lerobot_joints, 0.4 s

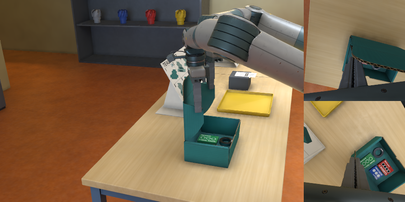R joints 107 29 -92 101 -72 94 30, 571 -113 993, -4 0 -100, -67 74 2, 2. L joints 124 28 -116 103 120 -78 85, 564 131 993, -5 0 -100, 37 -93 -2, 2. Torso joints 596. Base. Camera 282 1271 1511, 35 -86 -38, -93 -35 -5
{"right_j1.pos": 107.5, "right_j2.pos": 29.4, "right_j3.pos": -92.5, "right_j4.pos": 101.2, "right_j5.pos": -72.1, "right_j6.pos": 93.8, "right_j7.pos": 30.0, "right_grip.pos": 2, "left_j1.pos": 124.1, "left_j2.pos": 28.2, "left_j3.pos": -116.3, "left_j4.pos": 102.9, "left_j5.pos": 120.0, "left_j6.pos": -77.6, "left_j7.pos": 85.4, "left_grip.pos": 2, "t1.pos": 595.9, "forward.pos": 0.0, "left.pos": 0.0, "turn_left.pos": 0.0}

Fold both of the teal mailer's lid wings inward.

{"right_j1.pos": 108.1, "right_j2.pos": 29.0, "right_j3.pos": -93.1, "right_j4.pos": 101.8, "right_j5.pos": -71.4, "right_j6.pos": 92.9, "right_j7.pos": 39.5, "right_grip.pos": 3, "left_j1.pos": 125.1, "left_j2.pos": 25.4, "left_j3.pos": -118.5, "left_j4.pos": 100.6, "left_j5.pos": 122.1, "left_j6.pos": -75.7, "left_j7.pos": 102.7, "left_grip.pos": 3, "t1.pos": 595.7, "forward.pos": 0.0, "left.pos": 0.1, "turn_left.pos": 0.0}
